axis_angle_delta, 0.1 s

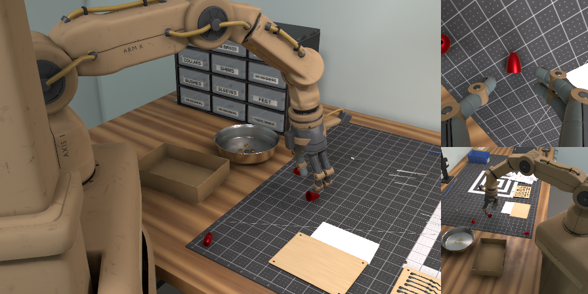R 225 -423 58, 6 -17 -98, -96 -28 -1, 38, tips 0 -26 122, 10 26 123, -10 26 123. Camera -516 -147 536, 87 -12 -47, -14 -99 -1

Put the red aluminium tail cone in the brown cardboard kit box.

position: 0.0 0.0 -0.6; gripper: 3.8; thumb: 0.0 0.0 0.0; index: 0.0 0.0 0.0; middle: 0.0 0.0 0.0
